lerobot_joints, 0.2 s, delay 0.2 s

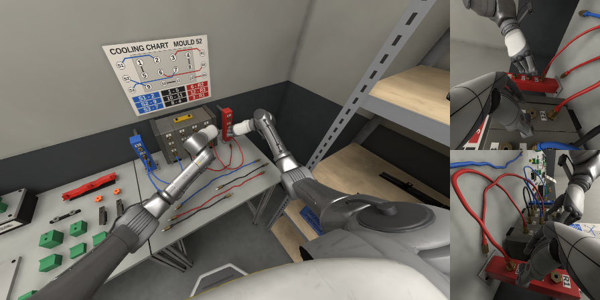R joints 33 24 3 74 69 -70 -116, 788 -296 120, 76 12 -64, -15 99 1, 10, tips 17 32 122, 18 70 124, 7 47 80, -11 44 71. L joints 43 0 -46 71 -4 -36 -11, 765 -144 158, 74 5 -67, -29 92 -25, 11, tips 17 -31 122, 18 -71 123, 7 -47 80, -11 -44 71. Torso joints 874. Base. Camera 133 -28 713, 65 -22 -73, -32 -95 0
{"right_j1.pos": 33.3, "right_j2.pos": 23.8, "right_j3.pos": 3.3, "right_j4.pos": 74.4, "right_j5.pos": 68.7, "right_j6.pos": -70.5, "right_j7.pos": -116.3, "right_grip.pos": 10, "right_thumb_x.pos": 16.6, "right_thumb_y.pos": 31.8, "right_thumb_z.pos": 122.3, "right_index_x.pos": 17.8, "right_index_y.pos": 70.1, "right_index_z.pos": 123.9, "right_middle_x.pos": 6.7, "right_middle_y.pos": 46.6, "right_middle_z.pos": 79.9, "right_ring_x.pos": -10.8, "right_ring_y.pos": 43.6, "right_ring_z.pos": 71.0, "left_j1.pos": 42.8, "left_j2.pos": 0.0, "left_j3.pos": -45.7, "left_j4.pos": 70.6, "left_j5.pos": -3.6, "left_j6.pos": -36.4, "left_j7.pos": -11.0, "left_grip.pos": 11, "left_thumb_x.pos": 16.5, "left_thumb_y.pos": -31.3, "left_thumb_z.pos": 122.2, "left_index_x.pos": 18.2, "left_index_y.pos": -70.5, "left_index_z.pos": 123.4, "left_middle_x.pos": 6.8, "left_middle_y.pos": -46.6, "left_middle_z.pos": 79.9, "left_ring_x.pos": -10.6, "left_ring_y.pos": -43.8, "left_ring_z.pos": 71.1, "t1.pos": 874.0, "forward.pos": 0.0, "left.pos": 0.0, "turn_left.pos": 0.0}

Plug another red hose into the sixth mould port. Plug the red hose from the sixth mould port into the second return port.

{"right_j1.pos": 29.6, "right_j2.pos": 21.1, "right_j3.pos": 1.7, "right_j4.pos": 83.0, "right_j5.pos": 59.2, "right_j6.pos": -68.1, "right_j7.pos": -102.8, "right_grip.pos": 10, "right_thumb_x.pos": 16.7, "right_thumb_y.pos": 32.1, "right_thumb_z.pos": 122.3, "right_index_x.pos": 17.6, "right_index_y.pos": 70.1, "right_index_z.pos": 123.9, "right_middle_x.pos": 6.6, "right_middle_y.pos": 46.2, "right_middle_z.pos": 79.7, "right_ring_x.pos": -10.8, "right_ring_y.pos": 43.6, "right_ring_z.pos": 71.1, "left_j1.pos": 42.8, "left_j2.pos": 0.0, "left_j3.pos": -45.7, "left_j4.pos": 70.7, "left_j5.pos": -3.6, "left_j6.pos": -36.4, "left_j7.pos": -11.0, "left_grip.pos": 11, "left_thumb_x.pos": 16.4, "left_thumb_y.pos": -31.4, "left_thumb_z.pos": 122.2, "left_index_x.pos": 18.2, "left_index_y.pos": -70.2, "left_index_z.pos": 123.3, "left_middle_x.pos": 6.8, "left_middle_y.pos": -46.9, "left_middle_z.pos": 79.8, "left_ring_x.pos": -10.6, "left_ring_y.pos": -43.8, "left_ring_z.pos": 71.2, "t1.pos": 874.0, "forward.pos": 0.0, "left.pos": 0.0, "turn_left.pos": 0.0}
